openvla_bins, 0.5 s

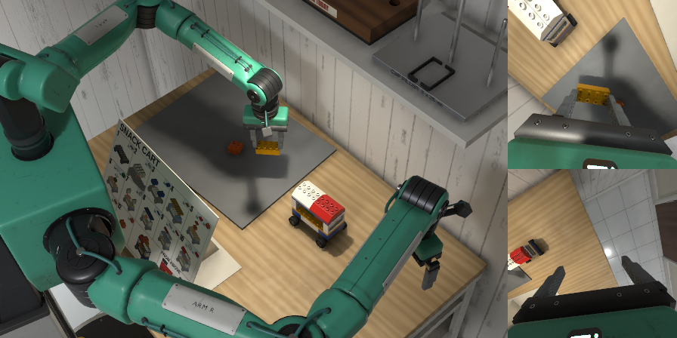R 317 186 1444, 6 63 78, 42 69 -59, 110. L 37 -69 1887, 6 62 78, -99 -7 13, 57. Base. Camera 1580, -6 -63 -78

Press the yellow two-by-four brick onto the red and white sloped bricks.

128 128 128 128 128 128 255 178 168 64 132 174 184 108 128 128 128
